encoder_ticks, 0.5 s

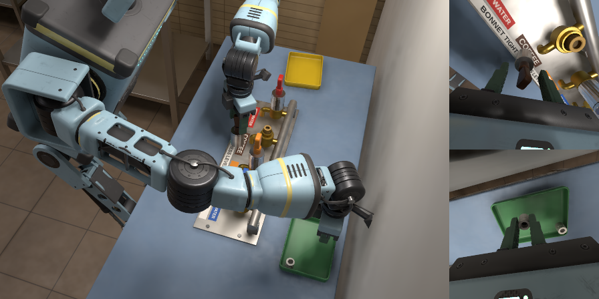R joints 112 21 -94 46 91 -83 28, 672 -244 68, 0 0 -100, -6 -100 0, 19. L joints 128 17 -109 115 -85 71 133, 388 29 95, -1 -1 -100, 61 -79 0, 56. Torso joints 408. Base. Camera 573 -822 1033, -16 61 -77, 97 26 0
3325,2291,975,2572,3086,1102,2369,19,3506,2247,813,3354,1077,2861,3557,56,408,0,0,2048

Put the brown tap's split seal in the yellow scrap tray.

3326,2290,971,2571,3088,1103,2369,9,3545,2240,854,3213,1169,2923,3415,36,408,0,0,2048
